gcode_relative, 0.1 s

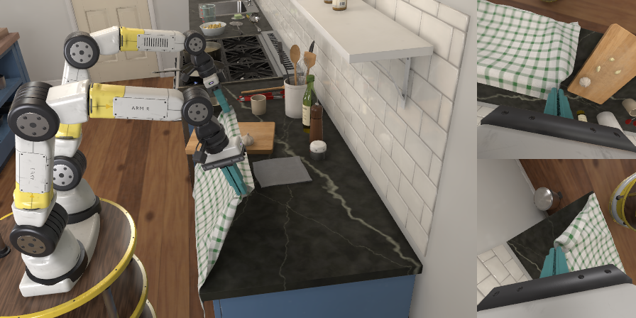R 637 -202 259, 33 0 -94, -91 26 -32, 2. L 637 307 260, 33 0 -94, 0 100 0, 3. Camera 582 -1185 939, 5 86 -51, 99 -10 -7

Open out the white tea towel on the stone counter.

T1 G91 G1 X19.0 Y0.2 Z-13.2 A0.0 B-1.0 C0.0 S0.9
T2 G91 G1 X19.1 Y-0.2 Z-13.5 A0.2 B-0.5 C0.0 S5.1
